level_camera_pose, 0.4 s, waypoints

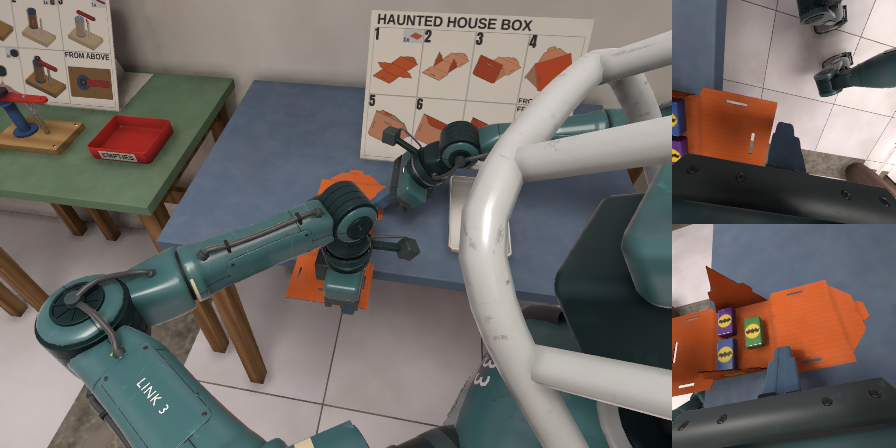R 52 596 579, -63 77 12, 19 0 98, 0. L -1 599 362, -1 100 -4, -19 -4 -98, 0. Base. Camera 627, -3 74 67, 100 3 0
R513649395437577512519500598000 L500650340499600496481496402000 B500500500

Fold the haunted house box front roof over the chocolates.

R511654395437576513519500598000 L499654342499600495481495402000
